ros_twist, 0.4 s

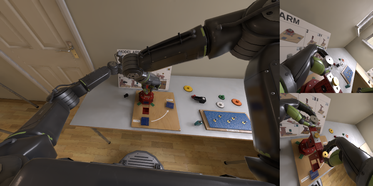R 434 -8 1017, -2 3 -100, 68 -73 -3, 15, tips 7 32 123, 24 61 125, 7 62 125, -11 43 56, -22 42 51. L 595 -6 1019, -33 -91 -24, -94 34 0, 32, tips 15 -23 124, 24 -70 124, 6 -70 125, -10 -43 56, -22 -42 51. Base. Head 5 50. Camera 100 8 1395, 63 5 -77, 8 -100 0

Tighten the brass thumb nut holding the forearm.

right_twist: {linear: {x: -0.003, y: 0.000, z: 0.000}, angular: {x: -0.02, y: 0.01, z: -0.40}}
right_gripper: {position: 0.001}
right_thumb: {thumb_x: 0.001, thumb_y: -0.007, thumb_z: 0.002}
right_index: {index_x: 0.001, index_y: 0.003, index_z: 0.000}
right_middle: {middle_x: 0.000, middle_y: 0.002, middle_z: 0.001}
right_ring: {ring_x: -0.001, ring_y: -0.002, ring_z: 0.004}
right_little: {little_x: 0.001, little_y: -0.001, little_z: 0.003}
left_twist: {linear: {x: 0.000, y: 0.000, z: 0.000}, angular: {x: 0.00, y: 0.00, z: 0.00}}
left_gripper: {position: 0.017}
left_thumb: {thumb_x: 0.000, thumb_y: 0.000, thumb_z: 0.000}
left_index: {index_x: 0.000, index_y: 0.000, index_z: 0.000}
left_middle: {middle_x: 0.000, middle_y: 0.000, middle_z: 0.000}
left_ring: {ring_x: 0.000, ring_y: 0.000, ring_z: 0.000}
left_little: {little_x: 0.000, little_y: 0.000, little_z: 0.000}
cmd_vel: {linear: {x: 0.000, y: 0.000}, angular: {z: 0.000}}
head: {pan: 0.00, tilt: 0.00}
